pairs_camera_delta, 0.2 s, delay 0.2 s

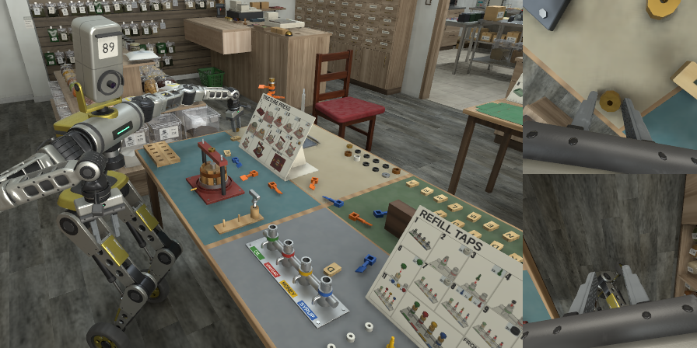R -418 164 1022, 0 88 48, -82 27 -51, 38. L -140 -261 2134, 7 80 59, -49 55 -68, 39. Base. Camera 817, 0 -88 -48

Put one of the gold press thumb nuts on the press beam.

R: position x=+0 y=+0 z=+0 | L: position x=+0 y=+3 z=+1
